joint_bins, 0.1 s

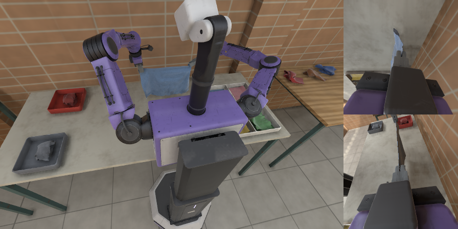R joints 113 53 60 81 11 -76 -65, 576 -174 1089, 2 89 -46, 100 -3 -1, 2. L joints 146 12 21 86 0 -65 124, 584 157 1078, 15 -14 -98, 99 -3 16, 2. Torso joints 754. Base. Camera -306 190 1667, 63 -17 -76, -23 -97 3

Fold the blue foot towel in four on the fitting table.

124 124 129 121 130 126 126 0 125 127 128 126 126 132 126 5 128 128 128 128
